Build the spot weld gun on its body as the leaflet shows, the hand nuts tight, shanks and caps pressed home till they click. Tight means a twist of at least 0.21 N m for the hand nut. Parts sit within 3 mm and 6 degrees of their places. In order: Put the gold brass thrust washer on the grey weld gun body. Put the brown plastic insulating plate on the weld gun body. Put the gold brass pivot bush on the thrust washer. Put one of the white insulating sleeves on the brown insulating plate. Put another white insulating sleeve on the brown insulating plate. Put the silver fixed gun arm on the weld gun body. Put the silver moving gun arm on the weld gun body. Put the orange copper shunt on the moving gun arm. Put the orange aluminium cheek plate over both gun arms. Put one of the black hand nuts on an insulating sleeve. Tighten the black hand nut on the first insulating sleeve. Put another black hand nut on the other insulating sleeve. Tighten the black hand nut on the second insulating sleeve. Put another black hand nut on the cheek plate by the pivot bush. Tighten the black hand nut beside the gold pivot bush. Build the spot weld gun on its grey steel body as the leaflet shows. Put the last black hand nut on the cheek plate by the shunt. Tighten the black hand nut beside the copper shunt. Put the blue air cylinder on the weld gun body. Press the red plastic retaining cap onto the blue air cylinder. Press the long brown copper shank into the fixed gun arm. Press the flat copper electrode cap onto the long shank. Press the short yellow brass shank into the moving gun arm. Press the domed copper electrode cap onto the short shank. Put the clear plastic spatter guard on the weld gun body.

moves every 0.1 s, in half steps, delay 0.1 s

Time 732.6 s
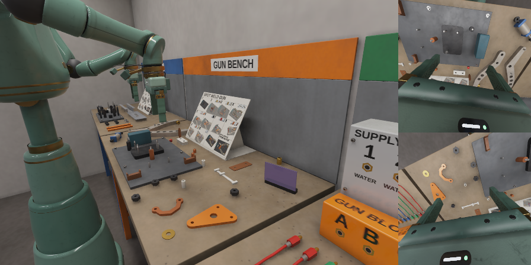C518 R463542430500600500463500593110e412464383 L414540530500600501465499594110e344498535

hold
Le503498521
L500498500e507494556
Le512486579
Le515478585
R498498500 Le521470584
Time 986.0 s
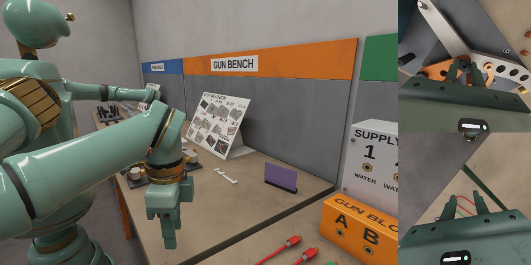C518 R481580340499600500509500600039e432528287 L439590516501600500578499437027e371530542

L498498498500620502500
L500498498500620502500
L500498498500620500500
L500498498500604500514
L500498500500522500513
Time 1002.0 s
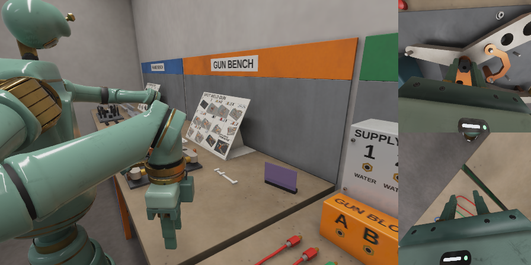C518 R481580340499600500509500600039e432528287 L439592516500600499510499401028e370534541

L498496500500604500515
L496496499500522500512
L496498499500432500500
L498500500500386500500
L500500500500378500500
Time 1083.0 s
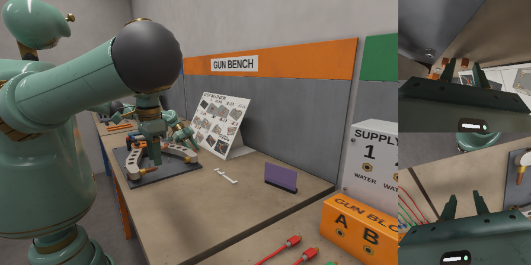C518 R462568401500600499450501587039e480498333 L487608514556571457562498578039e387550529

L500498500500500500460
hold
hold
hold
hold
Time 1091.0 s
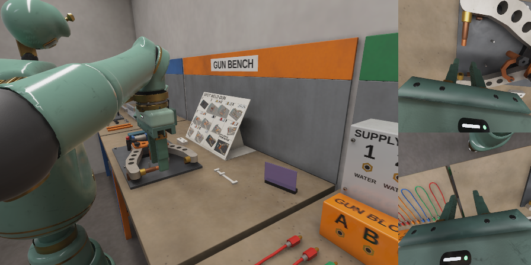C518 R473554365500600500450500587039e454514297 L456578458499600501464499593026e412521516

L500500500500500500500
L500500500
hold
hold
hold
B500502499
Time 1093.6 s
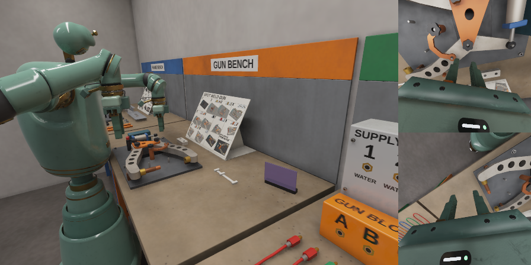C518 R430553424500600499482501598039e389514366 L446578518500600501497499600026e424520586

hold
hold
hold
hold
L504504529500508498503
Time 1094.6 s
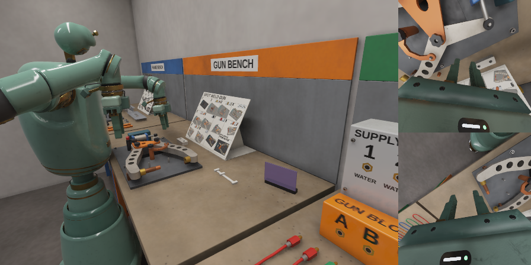C518 R430553424500600500482500598039e389514366 L449581537515599502536493593024e415526604

L518508568518570476500e455536556
L518508566520568477500
L520508566524568477500
L520508568526566476500
L522508566530566476500
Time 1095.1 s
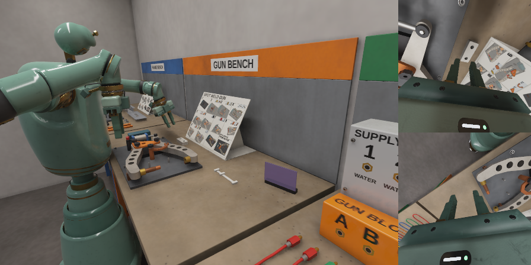C518 R430553424500600500482500598039e389514366 L455583555538593504579466550024e402534618

L522506564532564477500
L524506565536562477500
L526506565538562478500
L530506565542560478500
L533506564544558479500
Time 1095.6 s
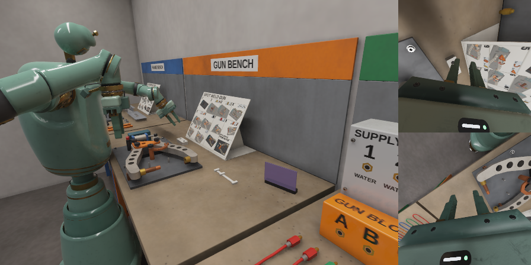C518 R430553424500600500482500598039e389514366 L462585573558581505581443485024e387536628

L535508562546556479500
L537506562548554479500
L537506560550552477500
L537504559554550478500
L541504559556546478500
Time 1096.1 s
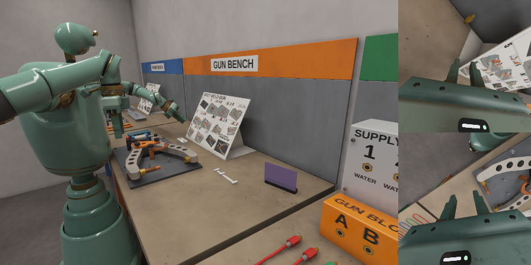C518 R430553424500600499482500598039e389514366 L472587589575566506547452426024e378535632

L545506560556542480500
L551512563556540480500
L557516564551534482500e511500496
L553520547534520489500
L546516528515508494500
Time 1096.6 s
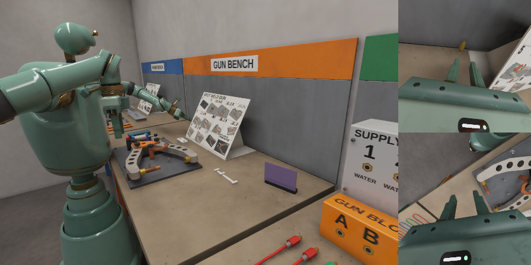C518 R430553424500600499482501598039e389514366 L485590604586551507514489402024e379535632

L539516512
L534518505
L532518501
L530516503
L530516501
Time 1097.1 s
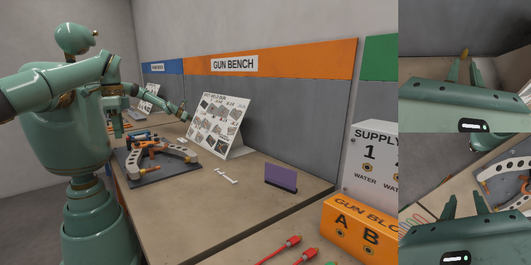C518 R430553424500600499482501598039e389514366 L495595607587550507514490401024e386538628

L530518501
L528518502
L524514504
L514506502
hold
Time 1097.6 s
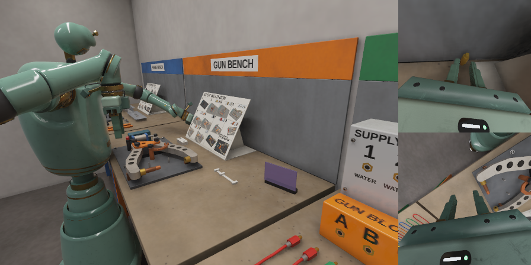C518 R430553424500600499482501598039e389514366 L502599607586550507514490401024e392541623

L500498500
hold
hold
L512508502500502500500
L524514504
L524514502
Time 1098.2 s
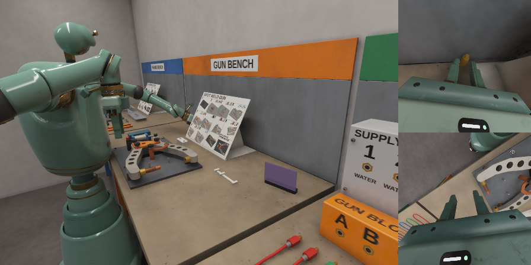C518 R430553424500600499482501598039e389514366 L504601608587550506513490401024e394542621

L516508501
L506504501
hold
hold
L500498500500500500476
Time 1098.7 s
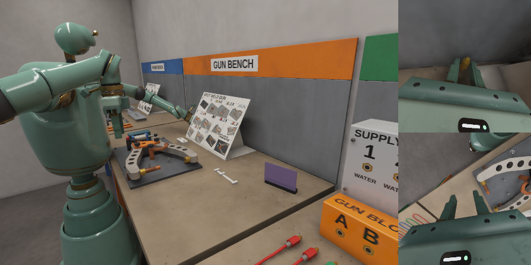C518 R430553424500600499482501598039e389514366 L507602608587550506513490401024e396543620

hold
hold
hold
hold
hold
L480484497
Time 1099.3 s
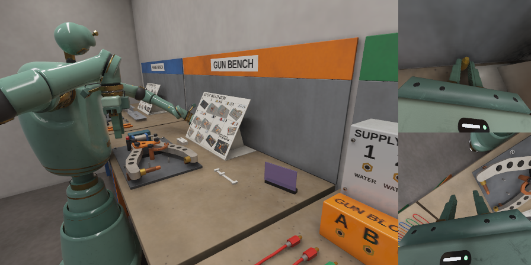C518 R430553424500600499482500598039e389514366 L507602608587550506513490401017e396543620

L458466495
L444454497
L439450499
L440448497
L440450495
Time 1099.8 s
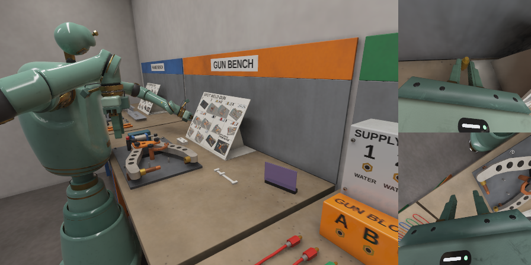C518 R430553424500600499482500598039e389514366 L494592607587550506513490401016e387537628

L437452490498498502500
L433452486495492505500
L425462474487476518500
L417474463479458533500
L412480454478444539500
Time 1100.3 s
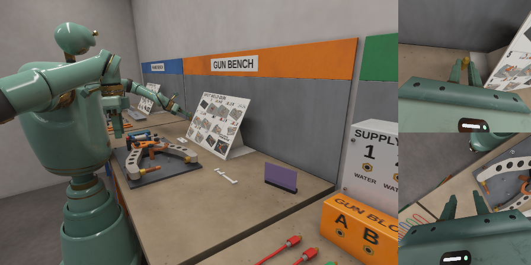C518 R430553424500600499482501598039e389514366 L474581601578561515531484406016e375529635

L411484450482438540500e556482480
L410484452488434537500e574480469
L410482454493430531500e586476457
L410480452500428526500e593460448
L416478452506432523500e595438438
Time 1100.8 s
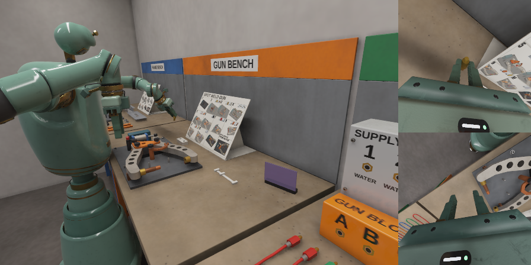C518 R430553424500600499482501598039e389514366 L450577589538582543583491444016e393523627

L432478459510450516500
L448482468507470509500
L469490481503486505500
hold
L498498500500498500500
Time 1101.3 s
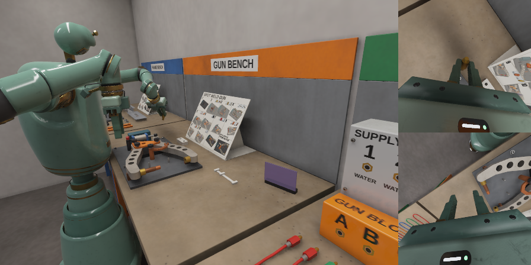C518 R430553424500600499482501598039e389514366 L438573582519582554594500467016e404512618

hold
hold
B501495503
B503486509
B505477517
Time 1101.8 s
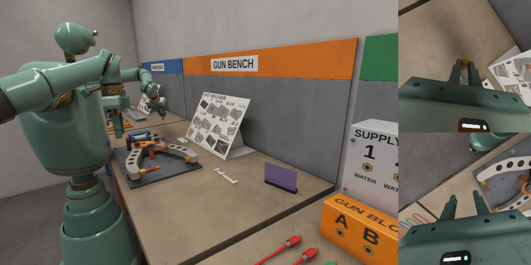C518 R431553423500600499482501598039e390514366 L438573581519582554595499468016e404511617

B506468523
B508459528
B510452533
B512447537
B513444540
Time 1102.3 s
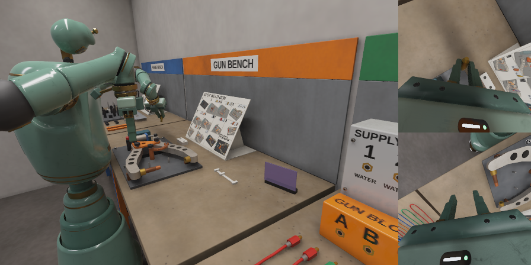C518 R446553412500600499472501596039e409514353 L437573570513582556597499477016e400511604

B513442541
B512442541
B512444539
B511447536
B510452533
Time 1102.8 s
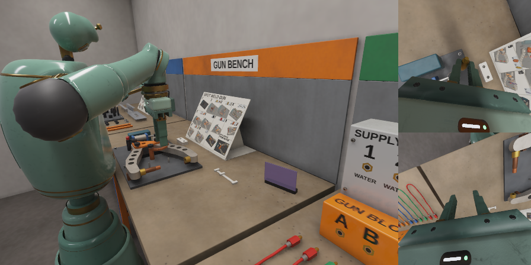C518 R471553400500600499458500591039e442514335 L438573555505582557600499492016e396511583

B509459528
B507468522
B504477516
B502487509
hold
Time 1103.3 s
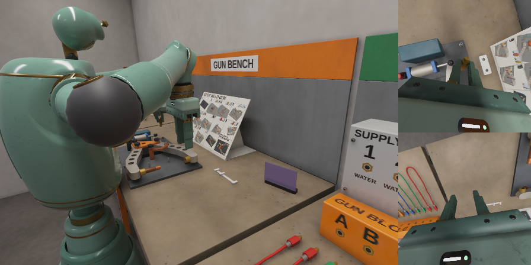C518 R486554394500600499450500587039e466514326 L440573545500582557600500501016e396511568

hold
hold
hold
hold
L507504471499496496500
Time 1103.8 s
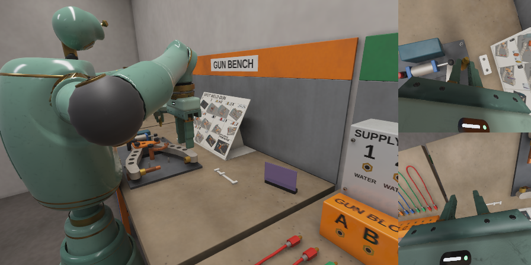C518 R486553394500600499450500587039e466514326 L440573545500582557600500501016e396511568

L513510441498488488500
L522512423494472473500
L525514415488458458500
L525514415483450451500e550500465
L524514415481448451500
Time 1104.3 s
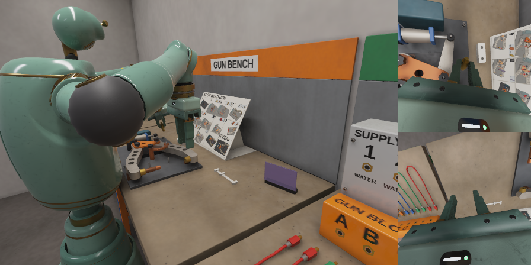C518 R486553394500600499450501587039e466514326 L446577526508585553591473530016e411509559

L524514415479446452500
L524512413477446452500
L524514413475446454500e543504456
L524514415475446456500e544508450
L523514417472444457500e540508450
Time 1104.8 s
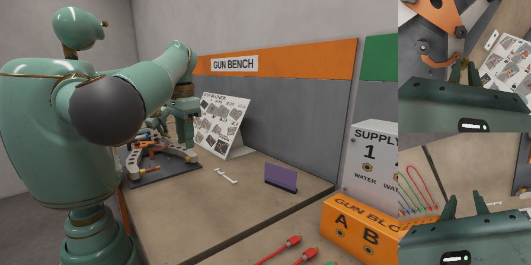C518 R486553394500600499450501587039e466514326 L452581503521588543547452574016e424508546

L524514415470444457500e539508447
L524516413468444459500
L526518413466444460500
L528516413465446462500
L530518414463446464500e529526442
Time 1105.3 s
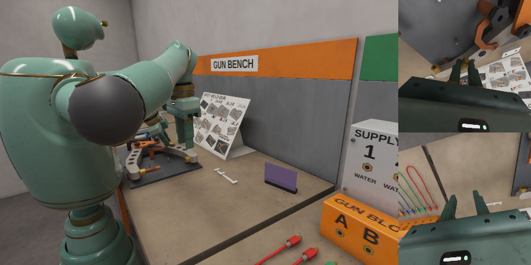C518 R486553394500600499450501587039e466514326 L459585483533588534491467594016e433510533

L532522412465450468500e525536441
L532528414468456473500e522540439
L528532438479472480500
L521536467489488490500
L517534493
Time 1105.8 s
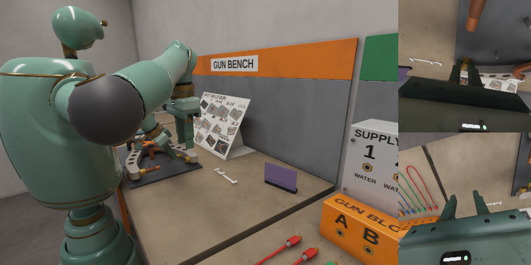C518 R486554394500600499450500587039e466514326 L467594462543587526452497588016e440520516

L515530504
L509518506
L502506502
hold
hold
hold
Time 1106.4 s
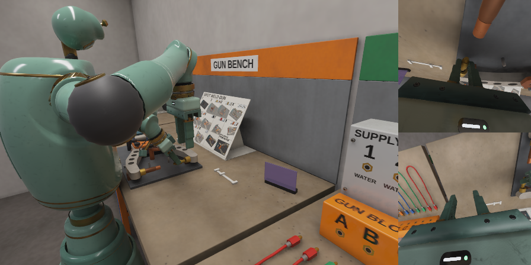C518 R486553394500600499450500587039e466514326 L469598463543587526452497588016e439524516

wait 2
L500498502
L499498504
L499498504
L499498504
L503500505
L507500505
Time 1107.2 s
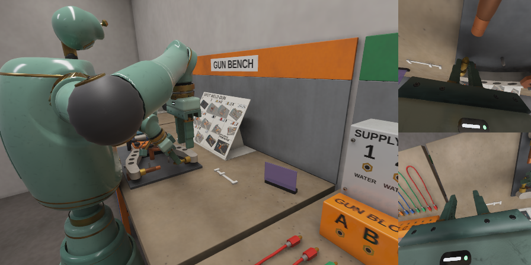C518 R486553394500600499450500587039e466514326 L469598464543587526452498588016e439524517

L509500506
L509500506500498498500
L509500507
L509498507
L509498507500500500500
